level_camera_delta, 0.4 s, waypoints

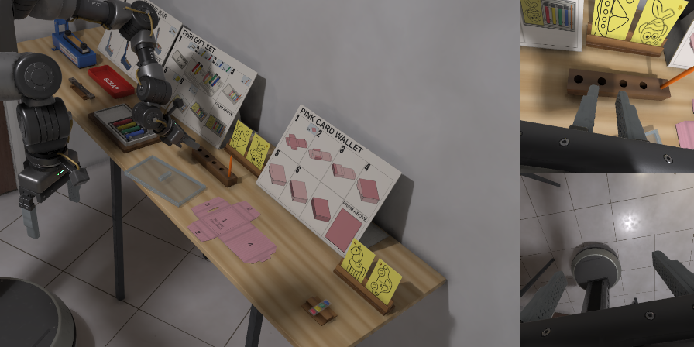R -304 795 877, 0 100 0, -39 0 -92, 110. L -90 1128 1636, 67 65 35, 51 -6 -86, 24. Base. Camera 1226, 7 60 80, 99 -11 0

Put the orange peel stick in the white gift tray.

R500500500 L585506413538481457500
